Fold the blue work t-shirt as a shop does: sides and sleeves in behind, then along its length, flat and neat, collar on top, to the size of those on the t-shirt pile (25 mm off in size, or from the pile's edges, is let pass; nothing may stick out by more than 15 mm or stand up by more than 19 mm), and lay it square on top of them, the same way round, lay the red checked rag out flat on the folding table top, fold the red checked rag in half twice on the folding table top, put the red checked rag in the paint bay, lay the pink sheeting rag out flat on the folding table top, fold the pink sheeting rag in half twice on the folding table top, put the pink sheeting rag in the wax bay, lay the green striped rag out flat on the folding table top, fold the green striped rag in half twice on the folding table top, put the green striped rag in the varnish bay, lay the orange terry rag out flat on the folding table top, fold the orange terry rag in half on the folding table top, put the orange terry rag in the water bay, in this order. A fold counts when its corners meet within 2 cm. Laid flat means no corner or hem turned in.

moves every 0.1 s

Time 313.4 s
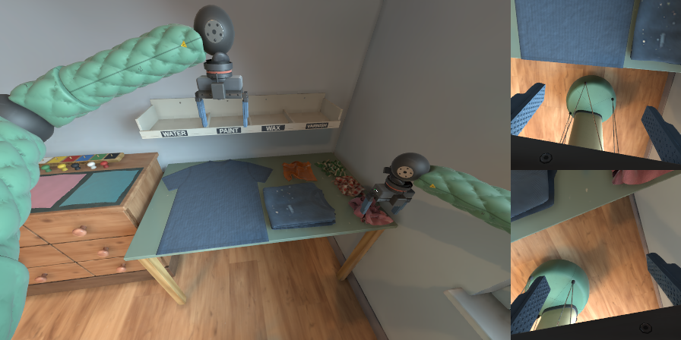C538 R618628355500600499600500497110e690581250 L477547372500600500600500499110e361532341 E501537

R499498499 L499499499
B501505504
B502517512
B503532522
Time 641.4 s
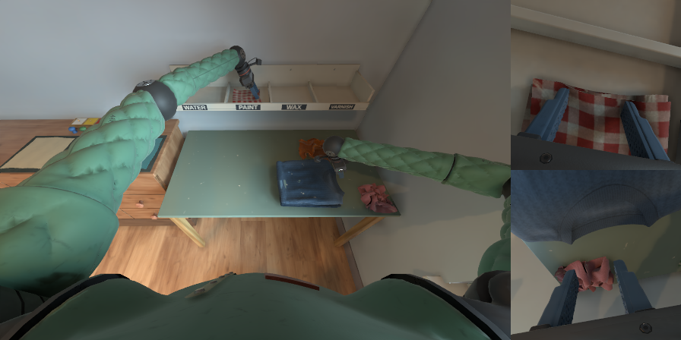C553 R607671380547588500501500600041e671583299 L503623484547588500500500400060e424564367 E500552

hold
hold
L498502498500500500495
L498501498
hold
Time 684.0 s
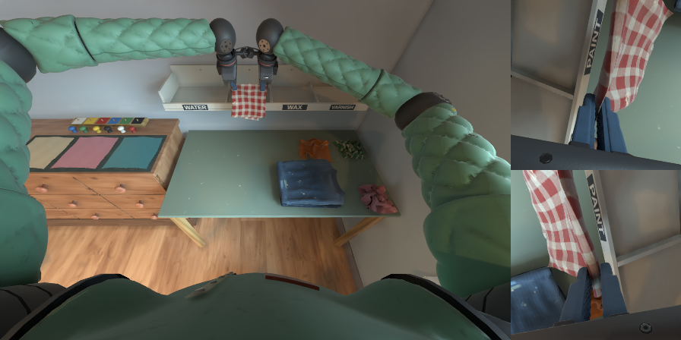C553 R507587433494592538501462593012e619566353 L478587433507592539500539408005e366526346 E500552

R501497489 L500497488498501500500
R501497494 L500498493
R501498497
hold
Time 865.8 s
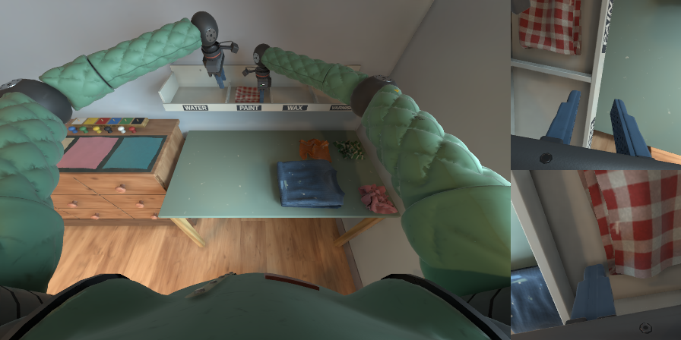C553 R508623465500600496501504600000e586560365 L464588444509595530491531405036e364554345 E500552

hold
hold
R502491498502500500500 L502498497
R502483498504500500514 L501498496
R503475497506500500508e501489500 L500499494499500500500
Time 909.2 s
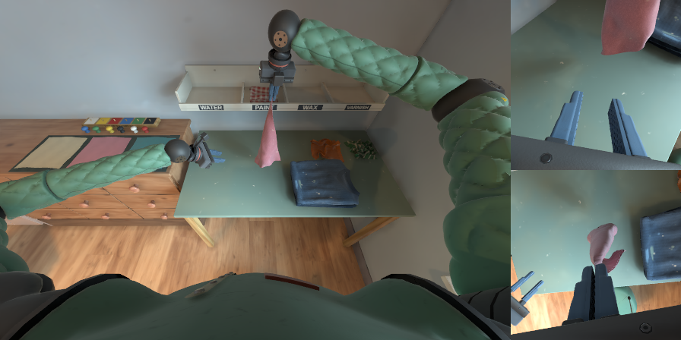C553 R515582405493598518600506505002e634554348 L462645385559567546546519413031e325593290 E500552

R500498500499513503500 L512498490499495499500
R500498500499514502500 L513498490499494498500
R500498500499514502500 L512498491499494498500
R499499500499514503500e495502503 L512498491499495498500
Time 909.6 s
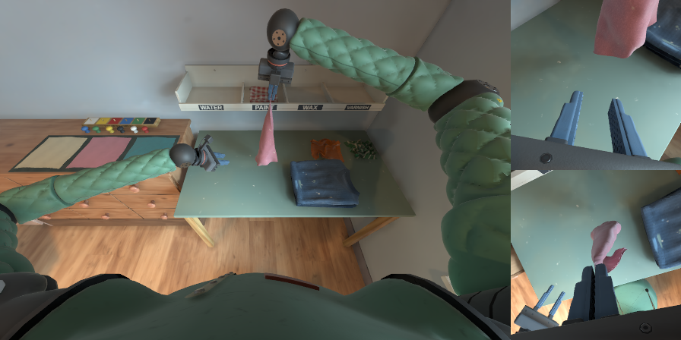C553 R515582406493598517598509484002e633556348 L467644381556566550554516417031e328598289 E500552

R499499500499514503500 L512498491499495499500
R500498500499514502500 L512498492499494499500
R500499501498514502500 L513499492499494498500
R500499501498514503500 L512498493499495498500
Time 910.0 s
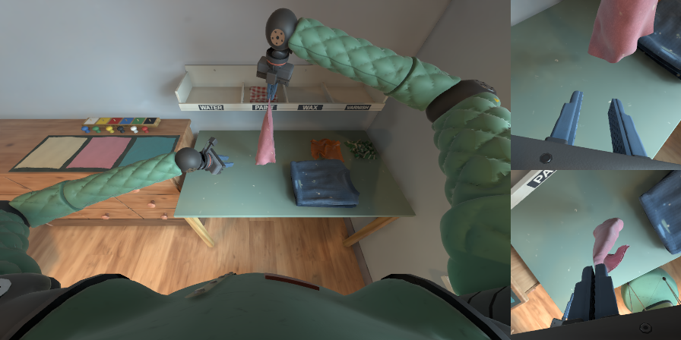C553 R514582407493598517592512463002e632556349 L472644378554565553561514422031e331605289 E500552

R500499500499514503500 L511498494499495498500
R500498500499514502500 L511498494500495499500
R499498500499514502500 L512498494500494499500
R499498500499514502500 L512498495499494498500e512514507
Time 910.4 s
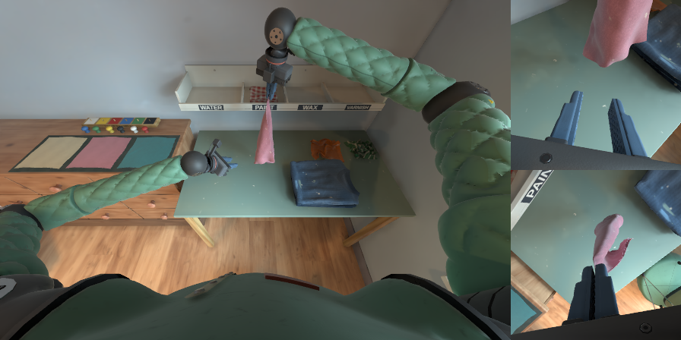C553 R514582408493598516582515444002e630557350 L476644376551565557567511427031e335611290 E500552

R499499500499514502500 L512498495499494498500
R500499501499514502500e495501503 L511497495500494499500
R500499501499514502500 L512497495500494498500
R500498500499514502500 L513497494500494498500
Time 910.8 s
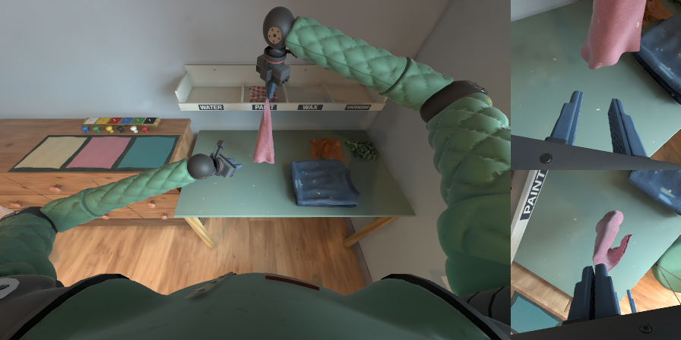C553 R514582408494599516567516428002e629557350 L481643374548564560574508433031e340617291 E500552

R500498500499514502500 L512498495500493499500
R500498500499514502500 L511498495500493498500
R500499501498514502500 L511498496499494498500
R500499501499514502500 L512497497499494498500
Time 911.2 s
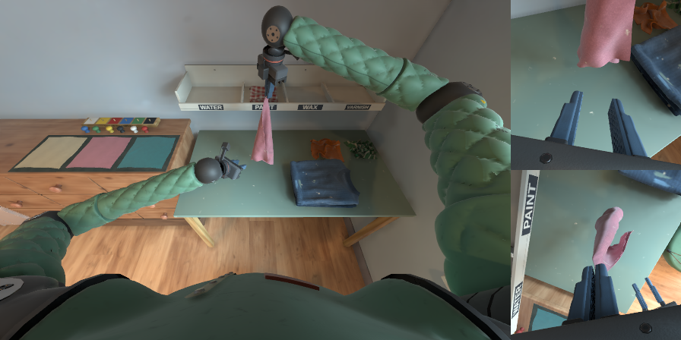C553 R513582409494599515550515415002e627558351 L485643373543563564580506441031e346624292 E500552

R500498501499514503500 L512497497500494499500
R499498500499513503500 L512497496500494499500
R499498500499514502500 L511496496500493498500
R500498500499514502500 L511496496500493498500
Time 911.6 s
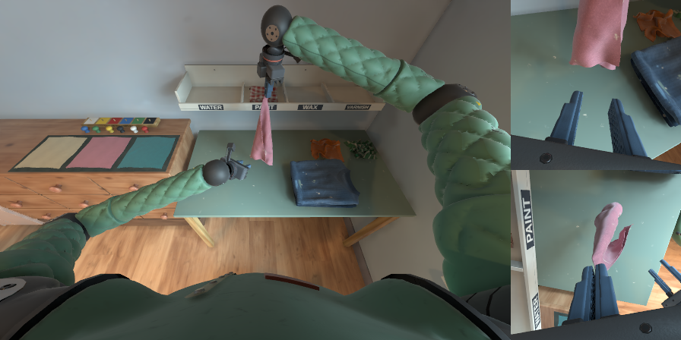C553 R512582410494599514530515406002e626559351 L490642372538562568586503449031e353632292 E500552

R500498500499514502500e496501502 L511497497500494498500
R499499500499514502500 L511497497500494498500
R499499500499511501500 L508498498500495499500
R500499500499508501500 L506499498499496500500
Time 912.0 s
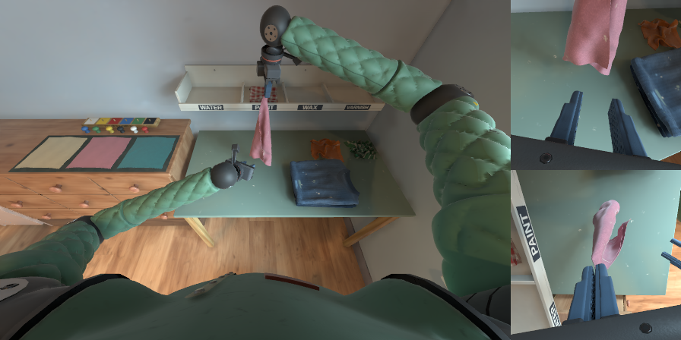C553 R512582410494599514511514402002e625560352 L494641371534562571590500456031e360638293 E500552

hold
hold
hold
hold
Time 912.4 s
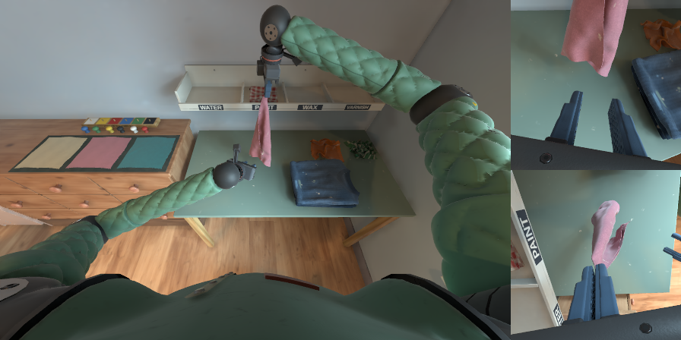C553 R512582410494599513507514401002e625560352 L495641371533562571591500458031e361639294 E500552

L501498499
Le500497504
hold
hold
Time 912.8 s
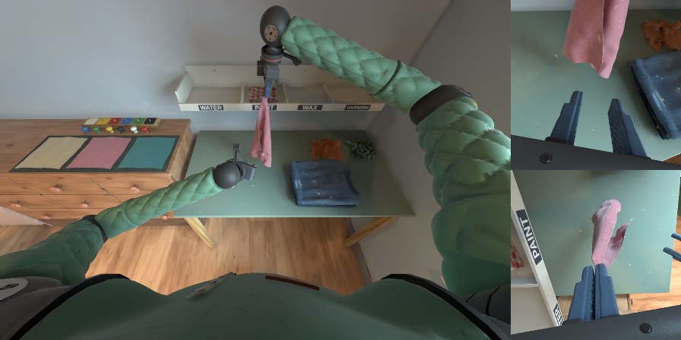C553 R512582410494599513507514401002e625560352 L495641371533562571591500458031e361638294 E500552

hold
R500498498
hold
hold
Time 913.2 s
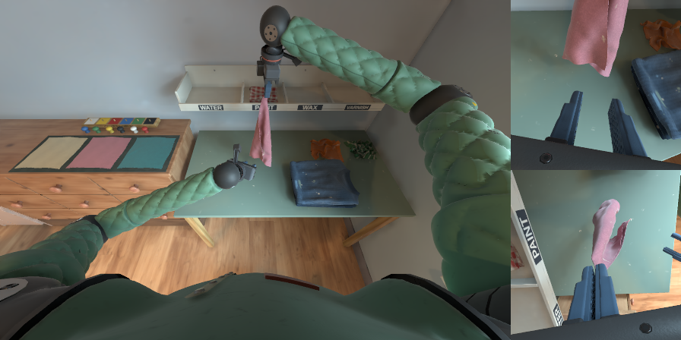C553 R512582410494599513507514401002e625560352 L495641371533562571591500458031e361638294 E500552

hold
hold
hold
hold
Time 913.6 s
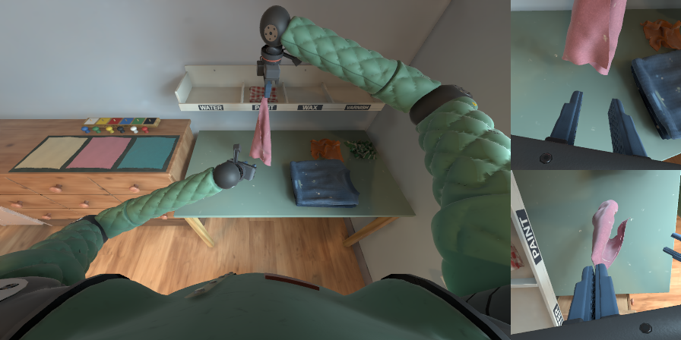C553 R512582410494599513507514401002e625560352 L495641371533562571591500458031e361638294 E500552

hold
hold
hold
hold
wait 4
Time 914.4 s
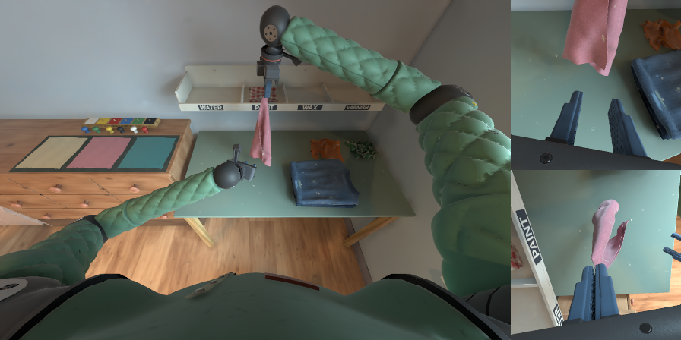C553 R512582410494599513507514401002e625560352 L495641371533562571591500458031e361638294 E500552

hold
hold
hold
hold
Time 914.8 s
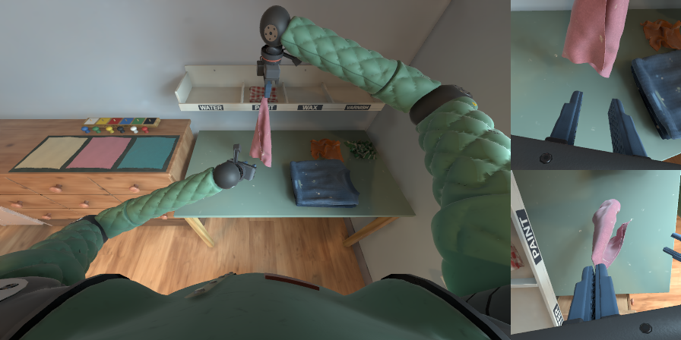C553 R512582410494599513507514401002e625560352 L495641371533562571591500458031e361638294 E500552

hold
hold
L503501502501497500500
L506504505502494499503
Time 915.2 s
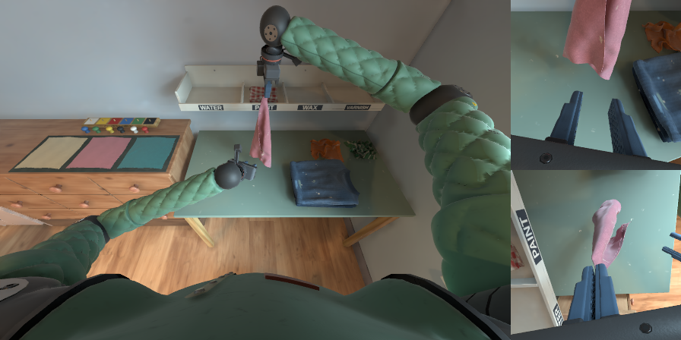C553 R512582410494599513507514401002e625560352 L496642372531562572592500461031e362639294 E500552

L511506509502491499500
L513508512503488500500
L514509513503486500495
L514510513503486500494e536519507
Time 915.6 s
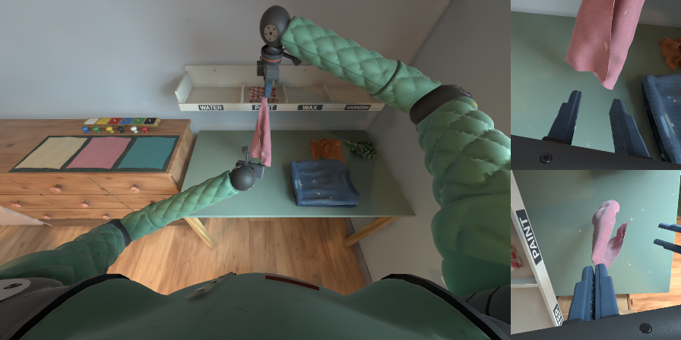C553 R512582410494599513507514401002e625560352 L501646378518559579598500478032e375648295 E500552

L514509513503487500500
L513508513503487500500
L512507512503487499500
L512507512503487499500
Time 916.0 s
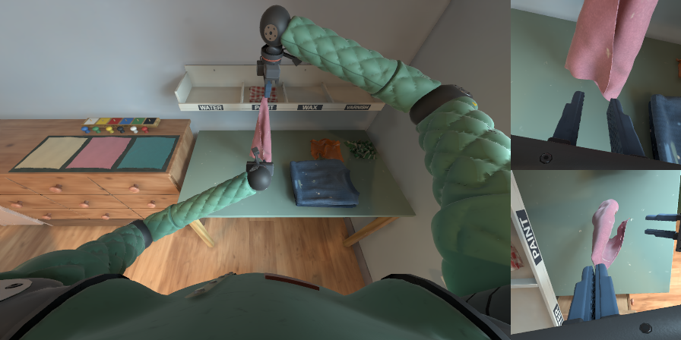C553 R512582410494599513507514401002e625560352 L506650384502555583600500497028e390655296 E500552

L510506509503489500500
L507504506502492500503
L503501503
L500499500
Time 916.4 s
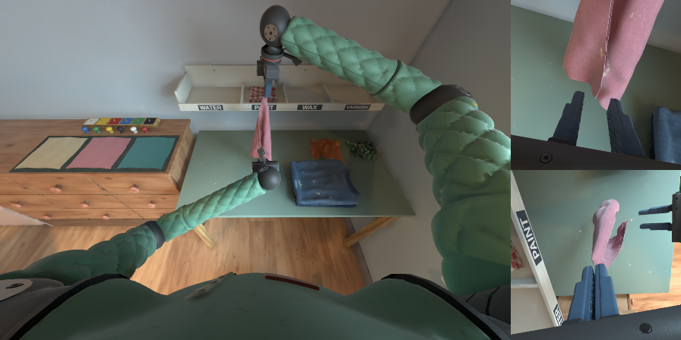C553 R512582410494599513507514401002e624560352 L509652387494553584600500507028e399659297 E500552

hold
L499499498500500500503
L499499499500500500503
L499499499500500500503
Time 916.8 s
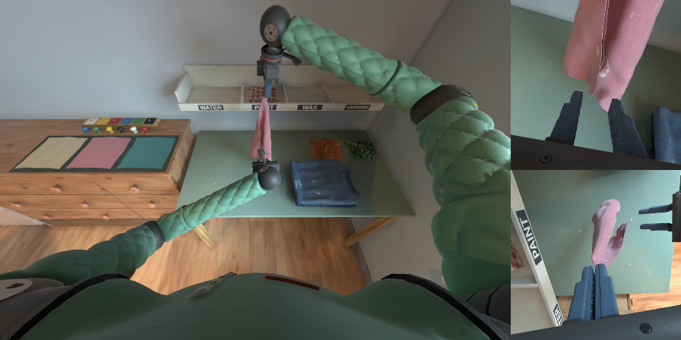C553 R512582410494599513507514401002e625560352 L509652387494553584600500507031e400659297 E500552

L499498499500500500496
L500498499
hold
hold
hold
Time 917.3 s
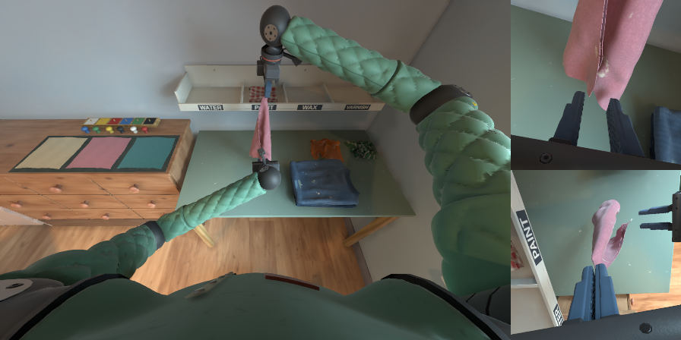C553 R512582410494599513507514401002e624560352 L509652387494554584600500507027e400659297 E500552

hold
L499499499
L497499499e497497504
L496499499
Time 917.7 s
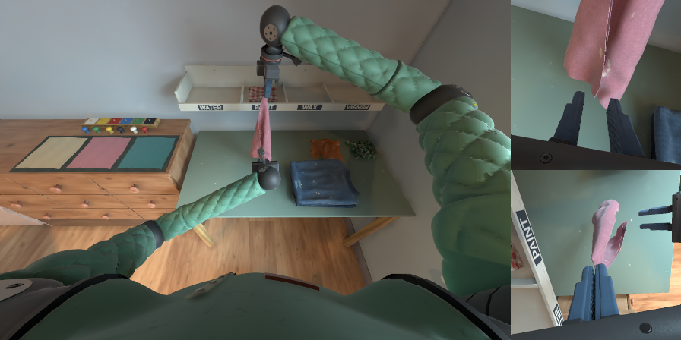C553 R512582410494599513507514401002e624560352 L508652387494553584600500507027e399659297 E500552

hold
hold
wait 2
L504500498500498500500
L509501498500496500500
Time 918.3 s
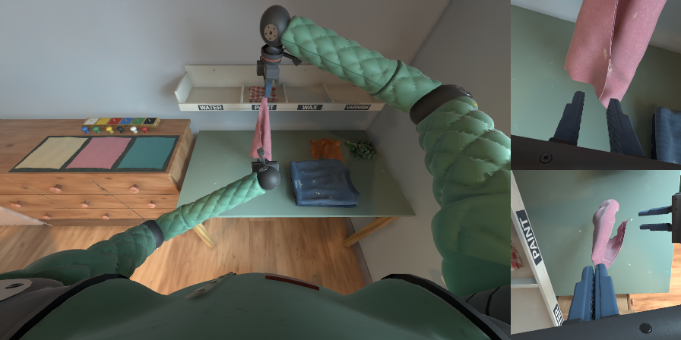C553 R512582410494599513507514401002e625560352 L509653387493554584600500508027e400659297 E500552

L512501497500495500500
L511501497501495500500
L511500496501496500500
L509500496500496500500
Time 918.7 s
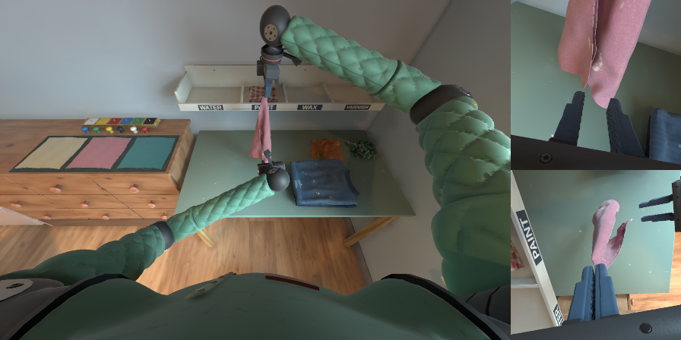C553 R512582410494599513507514401002e624560352 L514654386487553584599500515027e408661297 E500552

L505500498
hold
hold
hold
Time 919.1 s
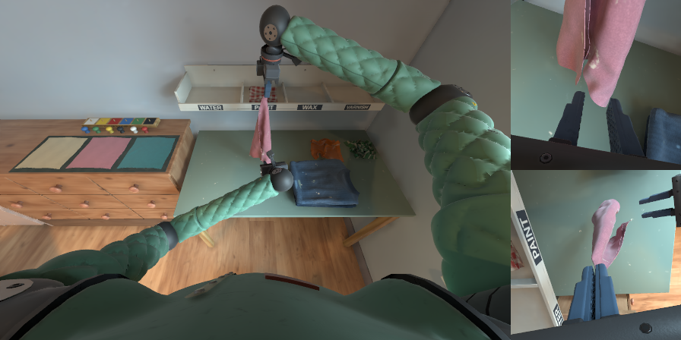C553 R512582410494599513507514401002e624560352 L516654385485553583598500517027e411662297 E500552

L495499500500501500500e494496504
L489499503500502500504e487495504
L484500506500503500500e481494502
L482501507500504500500
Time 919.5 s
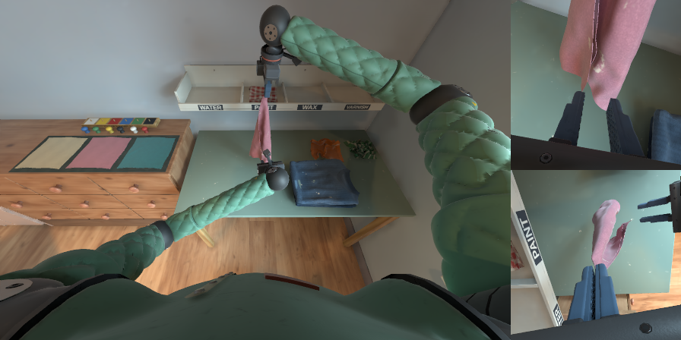C553 R512582410494599513507514401002e624560352 L512654387487553584599501515029e406660298 E500552

L487501509500504500500
L492502509500503500497
L496502509
L498503508
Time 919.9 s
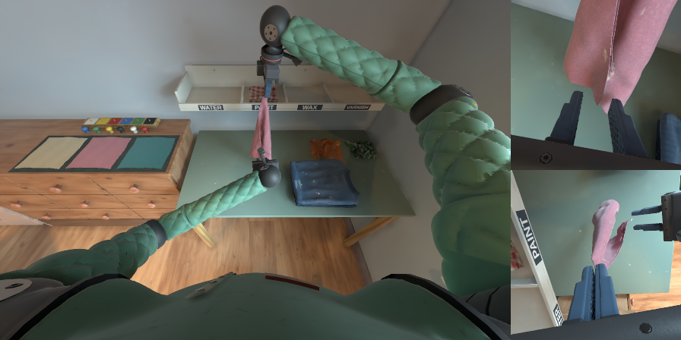C553 R512582410494599513507514401002e625560352 L508656392491553584599501511028e401659298 E500552

L499504508
L498506508
L498505506
L498502504
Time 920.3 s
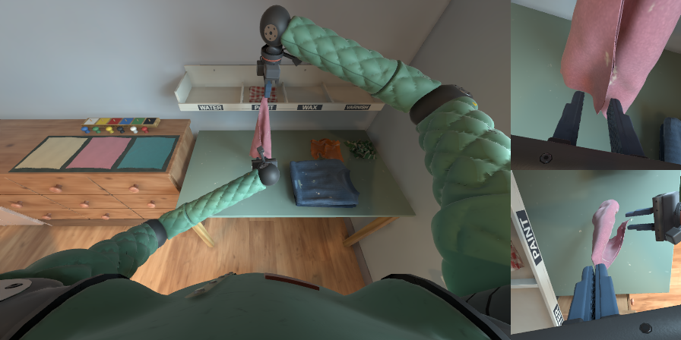C553 R512582410494599513507514401002e624560352 L508659395491553584599501511028e401659298 E500552

L499500501e500497505
hold
hold
L500501499500500500503
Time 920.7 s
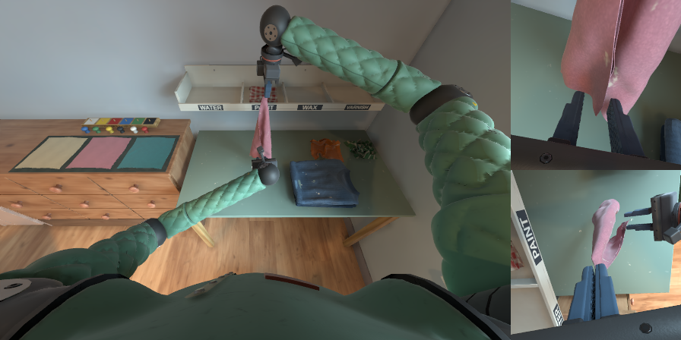C553 R512582410494599513507514401002e624560352 L508659396491553584599501511028e401658299 E500552

L500503499500500500493
L500503499
L500502498
L500500498
